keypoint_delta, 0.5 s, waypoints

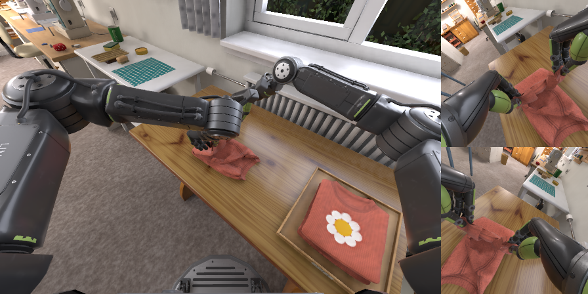R 58 390 463, -14 97 -18, -79 0 61, 0, tips 12 39 125, 24 47 125, 2 51 128, -13 47 122, -28 49 109. L -26 390 362, 15 98 15, 69 1 -73, 0, tips 16 -38 125, 22 -53 126, 4 -50 126, -13 -47 122, -28 -49 109. Base. Head 0 49. Camera 513, 0 75 66, 100 0 0

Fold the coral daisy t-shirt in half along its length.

R480473517500500500500500500t505524490i495490496m502490495r500501500l500500500 L479473516500501500500501500t501479491i498516494m500506497r500500500l500499500 B500500500
